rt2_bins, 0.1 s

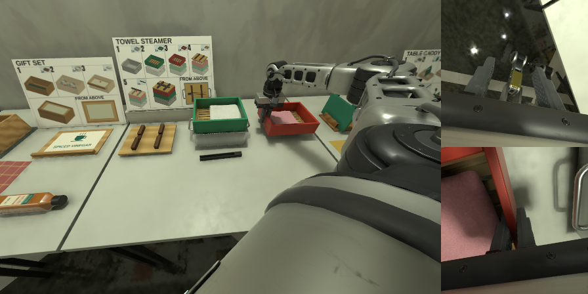R 403 -571 60, 0 1 -100, 57 82 0, 9. L 330 265 232, 0 0 -100, 23 -97 0, 55. Base. Head -40 46. Camera 102 -52 459, 53 -45 -72, -64 -77 0

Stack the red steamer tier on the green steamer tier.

0 128 128 136 127 128 128 255 128 128 128 128 128 128 127 128 128 128 128 128
